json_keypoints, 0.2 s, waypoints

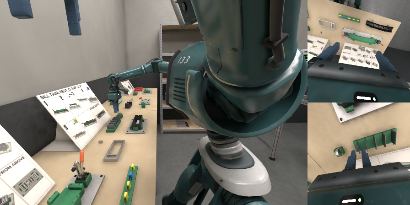R 468 -425 89, -1 0 -100, 7 100 0, 18. L 359 211 456, 0 0 -100, 0 100 0, 110. Base. Camera 193 468 386, 3 -96 -27, -100 -2 -2
{"right": {"points": [469.9, -425.3, 208.9, 467.1, -444.2, 89.0, 469.8, -406.7, 88.9]}, "left": {"points": [359.4, 211.3, 576.1, 359.4, 276.2, 456.0, 359.6, 146.2, 456.2]}, "base": [0.0, 0.0, 0.000]}

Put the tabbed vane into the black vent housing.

{"right": {"points": [474.0, -429.0, 196.6, 473.1, -447.3, 76.5, 473.4, -409.7, 76.6]}, "left": {"points": [359.4, 211.2, 576.1, 359.3, 276.1, 456.0, 359.6, 146.1, 456.1]}}
